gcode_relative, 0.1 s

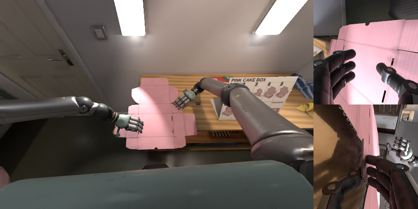R 557 -188 877, -47 80 -38, -35 22 91, 0, tips 0 -7 144, 23 7 146, 0 8 146, -23 8 146. L 386 91 905, -14 -69 -71, 9 70 -71, 37, tips 0 28 145, 23 -26 147, 0 -26 147, -23 -26 147. Base. Head -4 54. Camera 129 -5 1502, 58 -4 -81, -7 -100 0

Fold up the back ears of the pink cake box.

T2 G91 G1 X17.0 Y11.0 Z3.4 A-4.0 B0.4 C-2.2 S37.3
